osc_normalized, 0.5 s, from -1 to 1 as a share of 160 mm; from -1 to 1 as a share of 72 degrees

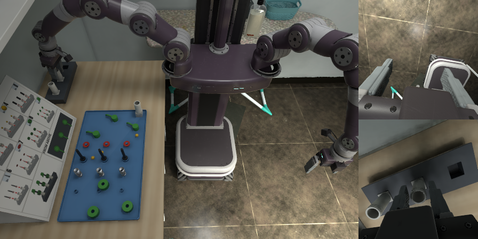R 30 -747 873, -3 -18 -98, -99 16 0, 39. L 450 371 777, 0 0 -100, 0 -100 0, 94. Base. Camera 839 -182 1633, -59 0 -81, -1 100 1

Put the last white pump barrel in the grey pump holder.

[0.006, 0.016, 0.109, 0.000, 0.000, 0.000, 0.11, 0.000, 0.000, 0.000, 0.000, 0.000, 0.000, -1.00, 0.000, 0.000, 0.000]
